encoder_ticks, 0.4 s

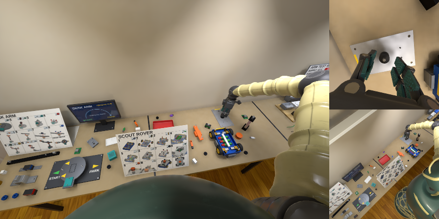R joints 97 54 34 70 118 46 -57, 758 -645 835, 0 0 -100, -86 50 0, 50. Torso joints 827. Base. Camera 129 -16 1674, 66 -12 -74, -18 -98 0
3156,2658,2436,2840,3388,2573,1395,50,827,0,0,2048

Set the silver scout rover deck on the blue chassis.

3114,2646,2450,2813,3399,2556,1383,48,827,0,0,2048
